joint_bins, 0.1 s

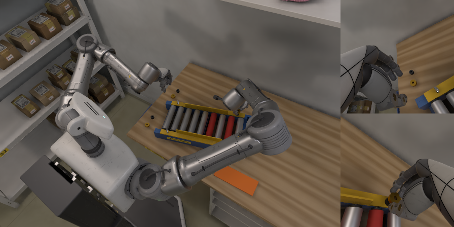R joints 108 65 -119 98 -106 40 -110, 668 -256 101, 0 -1 -100, 100 -4 0, 18, tips 16 32 134, 27 67 135, 6 67 134, -11 46 60. L joints 91 55 -82 136 62 -96 118, 560 109 181, 0 1 -100, -95 -31 0, 39, tips 14 -23 134, 26 -77 135, 7 -78 136, -11 -43 71. Torso joints 630. Base. Camera -41 -505 1103, 41 43 -80, 59 -80 -12

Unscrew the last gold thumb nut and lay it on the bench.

126 131 128 126 139 121 104 9 128 128 128 128 128 128 128 128 128 128 128 128 128 128 128 128 128 128 128 95 128 128 128 128 128 128 128 128 128 128 128 128 128 128 128 128
